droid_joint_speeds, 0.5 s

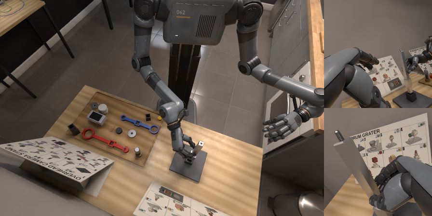R joints 10 11 -38 92 -3 -31 88, 602 39 193, 26 78 -57, 95 -30 1, 14, tips 16 28 123, 25 59 125, 6 59 125, -14 43 56. L joints 6 19 39 95 94 -96 -43, 494 354 278, 15 -73 -67, -68 41 -61, 96, tips 17 13 122, 29 -106 123, 6 -107 125, -18 -107 121. Torso joints 818. Base. Camera 842 -93 976, -51 -3 -86, -8 100 1

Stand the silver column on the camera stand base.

[0.02, 0.03, -0.03, -0.02, -0.03, 0.02, 0.07, 1.00, 0.002, 0.002, -0.002, 0.000, 0.000, 0.000, 0.000, 0.000, 0.000, 0.000, 0.000, 0.000, 0.00, 0.00, 0.00, 0.00, 0.00, 0.00, 0.00, 0.00, 0.000, 0.000, 0.000, 0.000, 0.000, 0.000, 0.000, 0.000, 0.000, 0.000, 0.000, 0.000, -0.001, 0.000, 0.000, 0.000]
